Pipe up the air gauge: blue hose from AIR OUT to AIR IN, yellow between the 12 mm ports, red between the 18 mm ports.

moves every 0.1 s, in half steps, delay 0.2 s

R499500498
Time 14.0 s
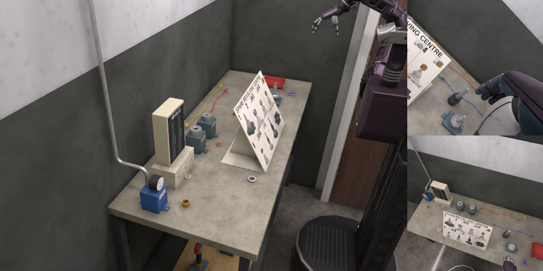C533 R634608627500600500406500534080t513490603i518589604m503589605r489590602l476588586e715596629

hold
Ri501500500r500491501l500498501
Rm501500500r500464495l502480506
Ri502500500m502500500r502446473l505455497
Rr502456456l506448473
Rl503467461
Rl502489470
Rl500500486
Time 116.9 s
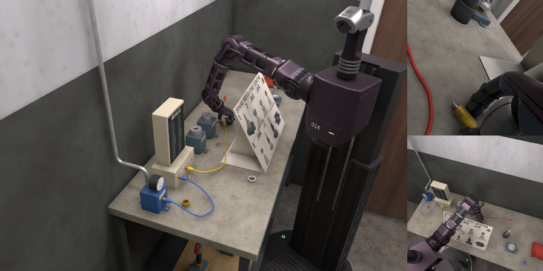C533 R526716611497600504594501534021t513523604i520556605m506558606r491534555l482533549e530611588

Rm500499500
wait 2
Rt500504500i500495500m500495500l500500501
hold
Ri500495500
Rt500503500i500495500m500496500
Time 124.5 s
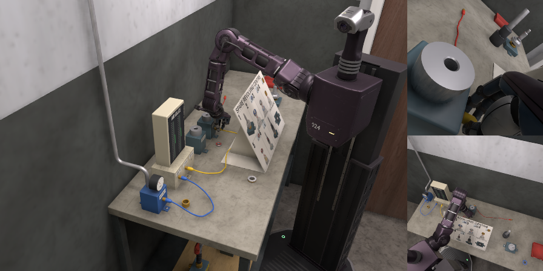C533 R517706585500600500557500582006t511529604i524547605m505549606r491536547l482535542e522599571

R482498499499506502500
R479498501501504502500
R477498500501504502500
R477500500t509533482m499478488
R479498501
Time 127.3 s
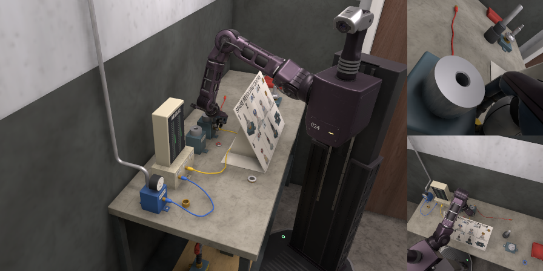C533 R515706586501600500564499577008t503529603i521547606m506553608r491536547l482535542e523600573

Rt508491501i499510500m499506498r500497504l500499503
Rt506495501i499506500m499502499r500499504l501498504
Rt504500501r500500503l501499505
Ri499499500m500498500r500500502l500500503
Rr500500502l500500502
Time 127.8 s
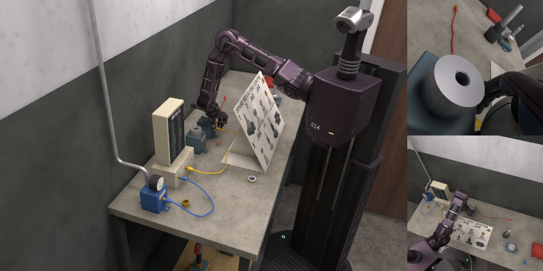C533 R515706586501600500564499577028t511519604i521559605m505561606r491534551l482533546e523600573

hold
R503492497499498502500t501500500r500500502l500500501
R506470493499496504500
R506444493499494504500l501500501
R498418501497492503500r500500501
R488406515495486505500
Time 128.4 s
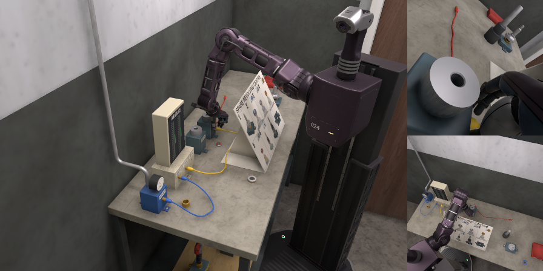C533 R515704586500600500563500578026t512520605i520558605m505559606r492534554l482533549e523597572

R479418530490478506500
R472436540488472507500
R469456545485470508500
R469470545485468508500
R469480543484468506500
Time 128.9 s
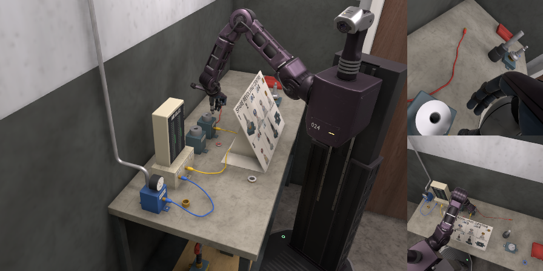C533 R511683591496600492550509586026t513520605i520558605m505559606r492534555l482533550e536580573

R470486542484468506500
R470492542486470506500
R472494540486472505500
R476498533487476503500
R482498526491480502500
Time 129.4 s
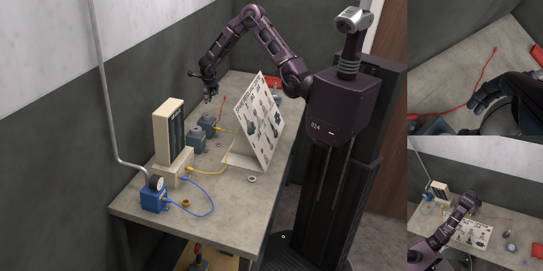C533 R503678602494597476523524594026t513520605i520558605m505559606r492534555l482533550e547581584

R486500519493484502500
R491498512496488501500
R496498505
hold
hold
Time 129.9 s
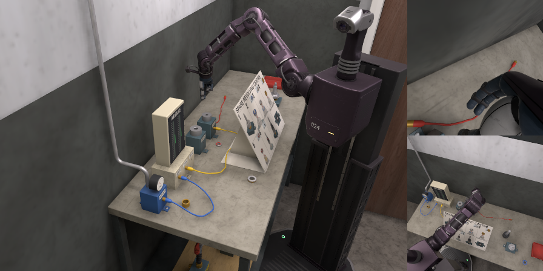C533 R498678609497594467507533594026t513520605i520558605m505559606r492534555l482533550e550586591

hold
hold
B499500500
B495498502
B487495504
R502500501 B478492505
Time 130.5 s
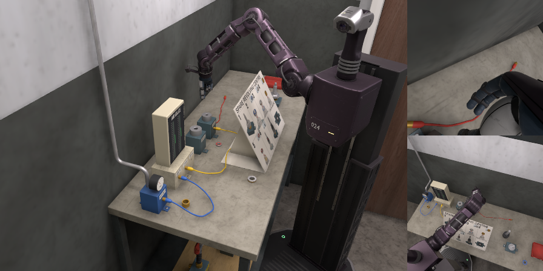C533 R498678610498594467506533594026t513520605i520558605m505559606r492534555l482533550e551586591

B470489507
B462486509
B455484511
B450482513
B445480514
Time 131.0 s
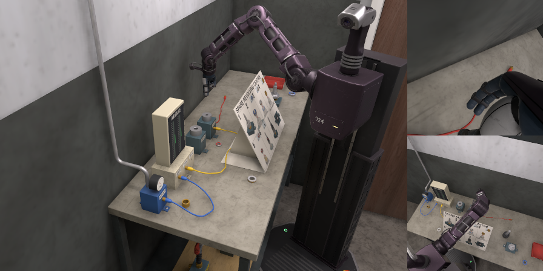C533 R503678620499594467504533594026t513520605i520558605m505559606r492534555l482533550e555586601

B439478516
B436476516
B435475516
B433475517
B431475518
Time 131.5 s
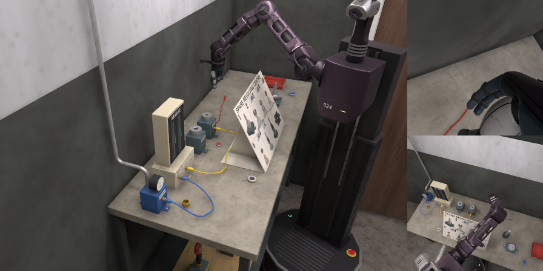C533 R513678639501594467499533594026t513520605i520558605m505559606r492534555l482533550e567586625

B434476517
B435476516
B438477516
B442478515
B448481513
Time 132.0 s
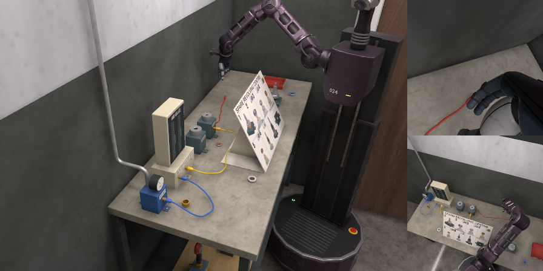C533 R525678668503594467493533594026t513520605i520558605m505559606r492534555l482533550e578586654

R500500494500500500500 B453483512
B459486510
R500498494 B466488508
B474491506
B482493505
